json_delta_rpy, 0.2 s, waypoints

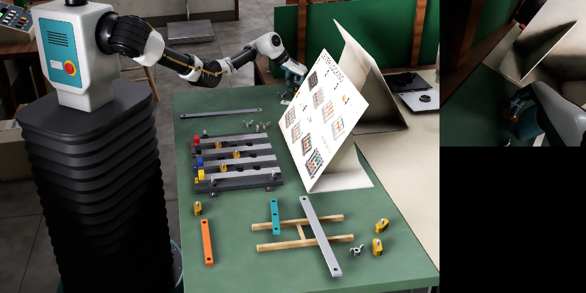R 643 -431 22, 0 0 -100, 52 -85 0, 15, tips 15 31 124, 24 61 125, 7 61 125, -9 41 58, -21 40 53. Base. Camera -1067 -1182 877, 72 47 -51, 52 -85 -5

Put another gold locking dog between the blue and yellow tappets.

{"arm": {"position": {"x": -10.4, "y": 17.1, "z": 20.0}, "rotation": {"roll": -0.1, "pitch": 0.0, "yaw": 0.7}, "grip": 0.00, "thumb": {"thumb_x": 1.6, "thumb_y": 17.8, "thumb_z": -5.6}, "index": {"index_x": -1.5, "index_y": -8.9, "index_z": -2.9}, "middle": {"middle_x": -0.7, "middle_y": -8.5, "middle_z": -3.0}, "ring": {"ring_x": -0.1, "ring_y": 0.1, "ring_z": -0.3}, "little": {"little_x": 0.2, "little_y": 0.5, "little_z": -0.9}}}
